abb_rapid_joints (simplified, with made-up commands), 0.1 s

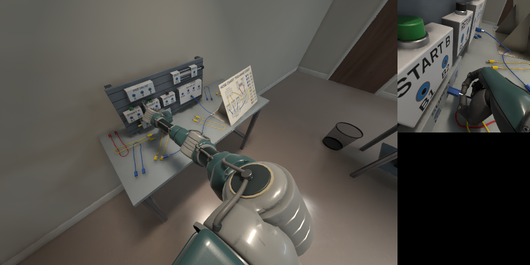R joints 48 23 -24 44 -10 -71 116, 716 -424 825, 46 -6 -89, -15 -99 -1, 0, tips 18 38 106, 22 53 109, 7 44 65, -10 43 58, -22 41 52. Torso joints 728. Base. Head -50 48. Camera 106 -65 1447, 43 -51 -75, -77 -64 0
MoveAbsJ [47.5,22.6,-24.0,44.2,-10.3,-71.0,116.0], v10, fine, tool0;
g_MoveTo 0.0;
Set_thumb [18.1,37.9,105.9];
Set_index [21.6,52.7,108.5];
Set_middle [6.7,44.2,65.5];
Set_ring [-10.1,43.1,57.8];
Set_little [-21.6,41.0,52.4];
Set_torso [727.7];
Set_base [0.0,0.0,0.0];
Set_head [-50.1,47.9];

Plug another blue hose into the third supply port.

MoveAbsJ [47.4,22.7,-24.0,44.4,-10.4,-70.9,116.0], v20, fine, tool0;
g_MoveTo 13.5;
Set_thumb [17.3,25.8,108.2];
Set_index [17.5,68.0,107.7];
Set_middle [6.1,44.4,72.4];
Set_ring [-10.2,40.3,64.9];
Set_little [-20.9,39.6,58.1];
Set_head [-49.9,47.9];
